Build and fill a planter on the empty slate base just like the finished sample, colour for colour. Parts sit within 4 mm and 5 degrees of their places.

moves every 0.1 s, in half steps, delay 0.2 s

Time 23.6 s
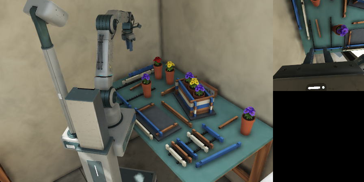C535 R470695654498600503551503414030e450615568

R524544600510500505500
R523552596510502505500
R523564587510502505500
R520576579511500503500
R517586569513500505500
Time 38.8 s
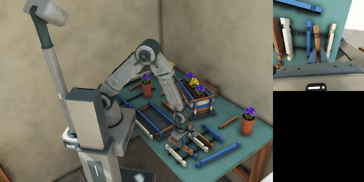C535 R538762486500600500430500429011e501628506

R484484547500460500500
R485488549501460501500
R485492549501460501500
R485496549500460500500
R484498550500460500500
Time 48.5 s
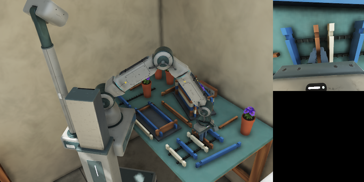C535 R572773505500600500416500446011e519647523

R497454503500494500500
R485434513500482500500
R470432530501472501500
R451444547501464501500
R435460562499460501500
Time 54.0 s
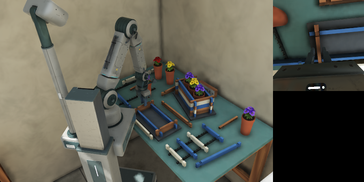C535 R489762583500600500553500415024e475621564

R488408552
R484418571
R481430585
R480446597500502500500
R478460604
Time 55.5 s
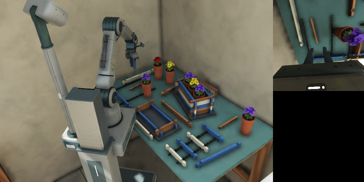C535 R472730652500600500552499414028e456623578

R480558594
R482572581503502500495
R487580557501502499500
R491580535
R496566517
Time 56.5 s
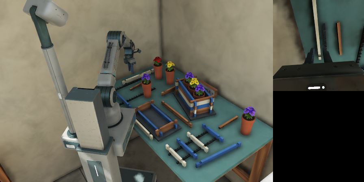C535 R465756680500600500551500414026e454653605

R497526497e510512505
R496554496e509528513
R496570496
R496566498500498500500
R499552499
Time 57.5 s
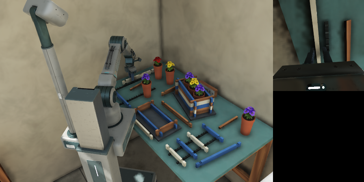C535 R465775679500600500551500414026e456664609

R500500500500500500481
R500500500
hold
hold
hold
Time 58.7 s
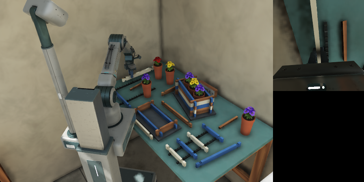C535 R465767679500600500551500414011e455659607

R500390500
R500390500500502500500
R506400495500514500500
R511410485500528500500
R520424468500536500500
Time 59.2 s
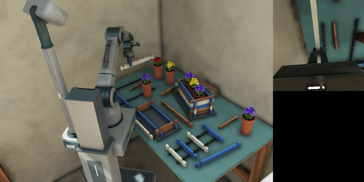C535 R465739679500600500551500414011e454644600

R530434453500538500500
R540450440500538500500
R544464433499538501500
R544478427497538500500
R547486424499538499500
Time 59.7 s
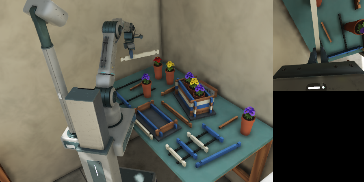C535 R472719668500600501520501402011e453629586

R549494423500538500500
R549498423500540500500
R547500424500540500500
R547498424499538499500
R549498423499538499500
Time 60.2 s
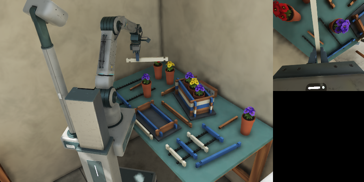C535 R484717650500600501488500401011e454621576

R547498424500538500500
R547500424500538500500
R549500423499538499500
R547500424497538500500
R549498426500538500500
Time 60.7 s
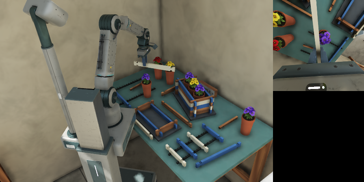C535 R496717630500600501454501411011e455615566

R549498426500536500500
R547500424500536500500
R541508433500534500500
R535516444499530499500
R521522464497522500500
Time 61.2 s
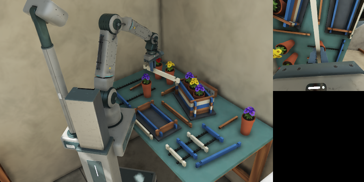C535 R509717611500600501427500432011e457611558

R512524484499516499500e514504503
R504516496500508500500
hold
R500500500500500500500
hold
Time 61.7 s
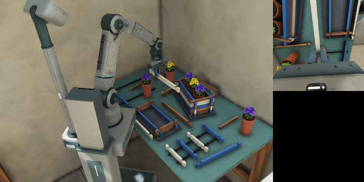C535 R515722602500600500416500446011e460611557

B499500500
B491500500
B476500500
B460500500
B451500500
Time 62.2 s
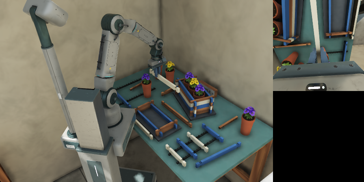C535 R514722601500600500416500446011e459612553

B450500500
B458500500
B472500500
R500500503
hold
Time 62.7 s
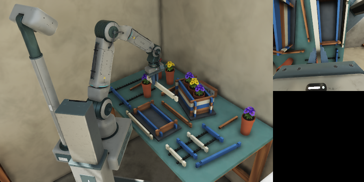C535 R509722579500600500416500446011e454611534

hold
hold
hold
hold
R500522500
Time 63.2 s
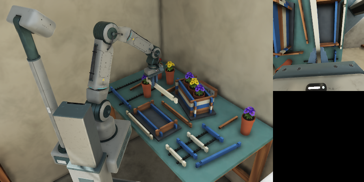C535 R508722577500600500416500446011e454611531

R500546500
R500570500
R501584501
R500598500
R500602500
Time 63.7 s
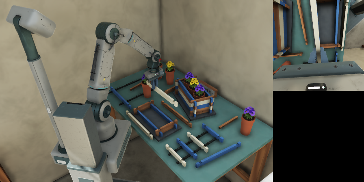C535 R508730577500600500416500446011e456614536

R499594499
R499578499
R499554499
R500534500
R500514500
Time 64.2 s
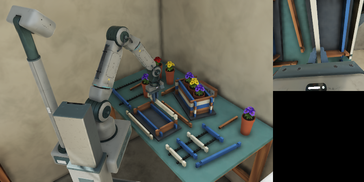C535 R508756577500600500416500446011e468626549

R500504500
hold
hold
R499504501501500501500
R496508504
R497512503501500501500
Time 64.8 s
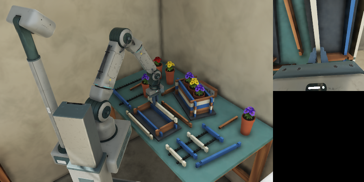C535 R508759577500600500416500446011e469628550

R499512501
R501512499
R500514500
R500516500
R497516500
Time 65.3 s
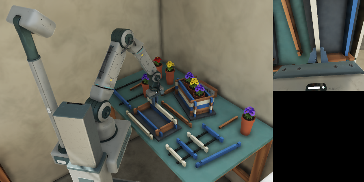C535 R508763577499600501416500446011e471630551

hold
R500504500
R500504500
hold
R500500500
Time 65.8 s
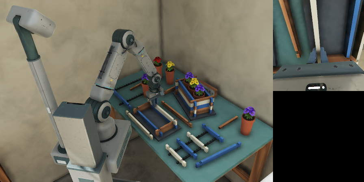C535 R508765577499600501416500446011e472631552

hold
hold
hold
R500500500500500500514
R500500500500500500513
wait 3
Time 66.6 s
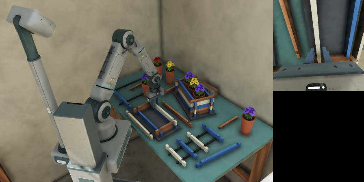C535 R508765577499600501416500446024e472631552

hold
R500478500
R496456498
R479440492
R458440481
R431460469
R409484456499502499505
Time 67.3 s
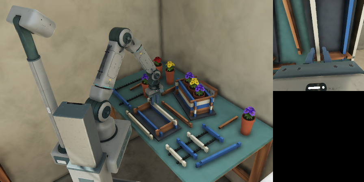C535 R505756576499600501416500446024e464623546

R397498453
R397498453497500500497
R406500456
R420504462
R443512473
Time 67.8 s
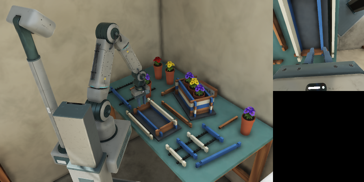C535 R483752566500600501415500447026e453615540

R465518483
R485514492
hold
R500500500500500500500
hold
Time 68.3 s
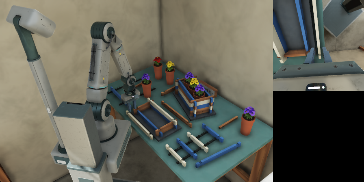C535 R470755560500600500415500447026e449614539

R499504501
R498526504
R498552504
R498568504500498500500
R498566504
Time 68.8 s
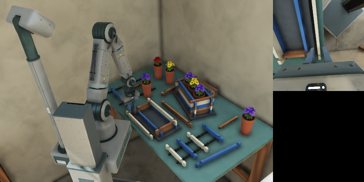C535 R470759560500600500415500447026e450615541

R499552501
R499536501
R500522500
R500514500
hold
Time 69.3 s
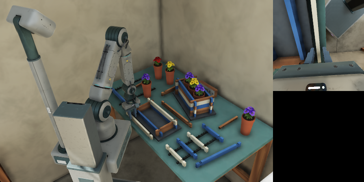C535 R469773561500600500416500446026e464627552

hold
hold
R500500500500500500481
R500500500
hold
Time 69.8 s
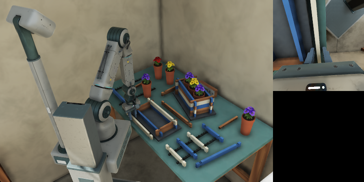C535 R469774561500600500416500446025e465628552

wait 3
R500478500
R503454500
R506430500
R515420502
R539418505e450452443
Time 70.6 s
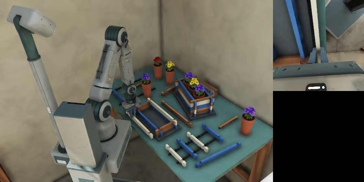C535 R470769561500600500416500446011e461624550

R561432507e477468451
R565470506e509494483
R555508507e531514513
R534526504
R511526501
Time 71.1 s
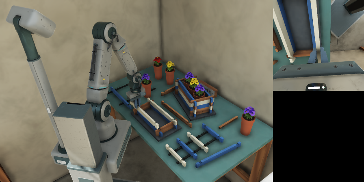C535 R480752562500600500416500446011e452614538

R501516499
R499506499500502500500
hold
hold
R499504501501500501500
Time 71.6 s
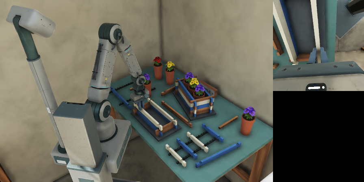C535 R485757562500600500415500447011e457617542

R500508503504500502500
R501514501
R499518499
R499518499
R500516500
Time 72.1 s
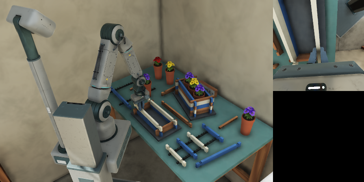C535 R485758563499600502415500447011e460618541

R500516500501500501500
R500514500
R500508500
R499506501
hold
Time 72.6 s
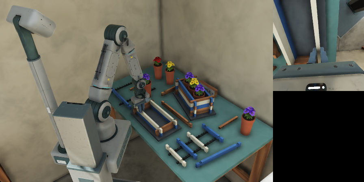C535 R485763562499600502415500447011e464621544

hold
R500500500
hold
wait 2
R500500500500500500515
R500500500500500500513
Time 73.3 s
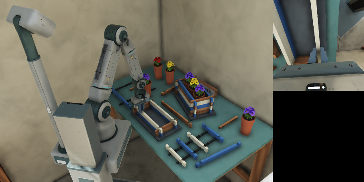C535 R485763562499600502415500447011e464621543

hold
hold
hold
hold
R500482500
R503464497
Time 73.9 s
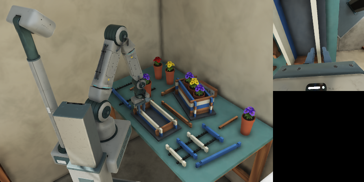C535 R485763562499600502415500447024e464621543

R518456478
R538464452
R555478433
R563492424
R566500421
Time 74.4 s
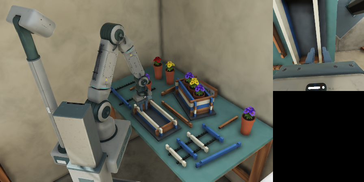C535 R490754556499600502415500447024e461616537

R566502418
R566500418497500500500
R566500421
R567500422
R566500418499500499505
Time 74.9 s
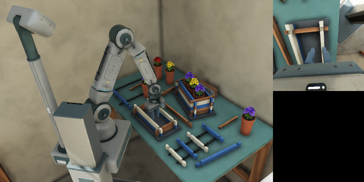C535 R509754533499600501415500447024e474616524

R568500417
R567500420
R566502421500500500497
R566502421
R567500420
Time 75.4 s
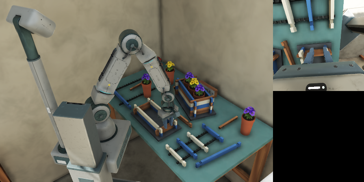C535 R526754514499600501415500447029e482618515

R566500421499498499500
R560500426
R552502439499500499500e530520465
R537506455
R525510471
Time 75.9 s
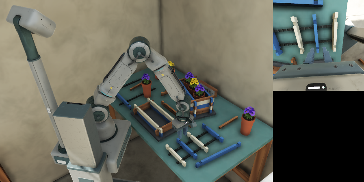C535 R542754494500600501416500446026e492623505

R512508486
hold
hold
R500500500
R500504500
R500526500
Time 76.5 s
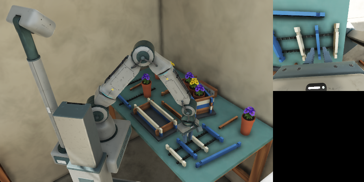C535 R547755488500600500416500446026e496627501

R499550499
R501562499
R500560500
R499548499
R499536499
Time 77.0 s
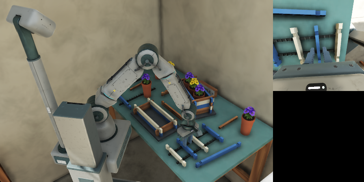C535 R547764488500600500416500446026e501632500

R500522500
R499512501
R500504500
hold
R500500500500500500480
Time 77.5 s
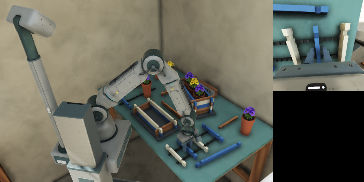C535 R547773488500600500416500446026e506637499

hold
hold
hold
hold
hold
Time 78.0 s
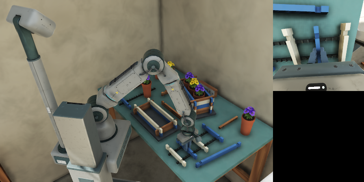C535 R547773488500600500416500446011e506637499

R500482500500498500500
R500462500500494500500
R497452503500482500500
R495452507500470500500
R495452513500464500500
R491452519500462500500
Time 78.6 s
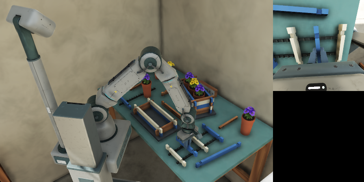C535 R547767488500600500419500441011e503633499

R486456526500460500500
R483462532500460503500
R480468537500460503500
R475472541500460500500
R474478543501460499500
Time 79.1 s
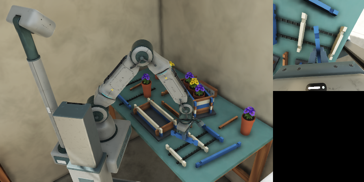C535 R544755494500600500444500417011e494625500

R474482546500462500500
R475488547501462501500
R474490546501460501500
R472492544500460500500
R472494547500460500500
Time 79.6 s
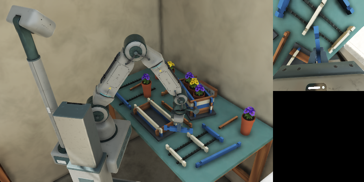C535 R537750505500600500477500403011e487619503

R472496550500460500500
R472500547500460500500
R474500548500460500500
R472500547501462501500
R472502547501462501500
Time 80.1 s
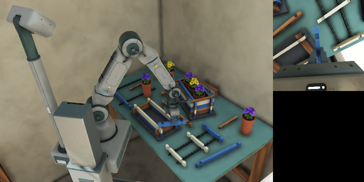C535 R530748517500600500514500401011e483617506

R475506544500462500500
R481514536500464500500
R485522525500470500500e517510504
R492526512500482500500e520514501
R497524503e518514505
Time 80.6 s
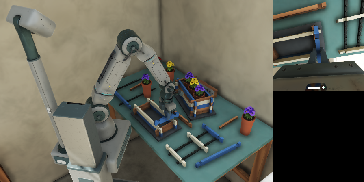C535 R523750529500600500546500411011e482617509

R499514501
R500504500
hold
hold
R506504497
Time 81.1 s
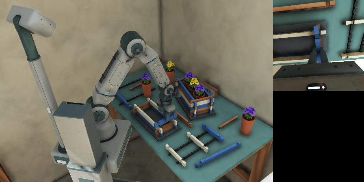C535 R522755530500600500553500415011e485619510

R509510495
R507514496
R503516500
R500516500
R500516500
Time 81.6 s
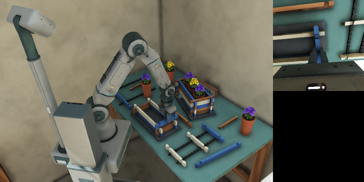C535 R524756530500600500553500415011e487621510

R499516499
R500516500
hold
hold
R500500500
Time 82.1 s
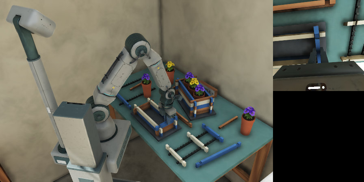C535 R524760530500600500553500415011e490623512

hold
hold
R500500500
R500500500500500500515
R500500500500500500513
hold
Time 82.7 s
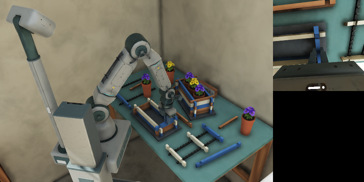C535 R524760530500600500553500415011e490623512

hold
hold
hold
R500484500500496500500
R501468499500492500500
R513460496500484500500
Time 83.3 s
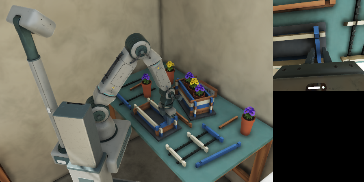C535 R524760530500600500553500415024e490623512

R527466494500472500500
R544476492501466501500
R554488491501462501500
R559496490500462500500
R559500490500462500500
